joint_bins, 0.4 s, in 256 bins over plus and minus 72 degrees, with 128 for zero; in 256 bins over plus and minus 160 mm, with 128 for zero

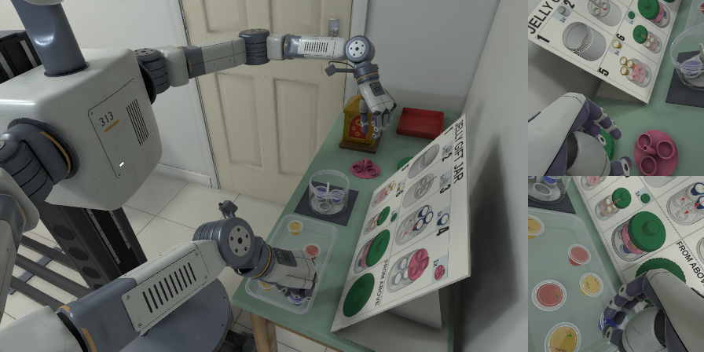R joints 94 56 -112 122 -130 47 -124, 504 -164 45, 2 0 -100, 89 45 2, 6, tips 15 36 124, 23 57 125, 7 57 125, -10 40 66, -21 39 60. L joints 86 52 -84 69 112 -63 -45, 654 311 123, 0 -1 -100, -56 83 -1, 13, tips 15 -27 124, 15 -66 125, 7 -44 74, -10 -40 66, -21 -39 60. Torso joints 604. Base. Camera 567 -510 602, -22 76 -61, 97 22 -8

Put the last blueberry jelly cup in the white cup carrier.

127 128 128 130 126 129 130 16 128 128 129 128 128 128 127 129 128 128 128 128 128 128 128 128 128 128 128 128 128 128 36 128 128 128 128 128 128 128 128 128 128 128 128 128 128 128 128 128 128 128
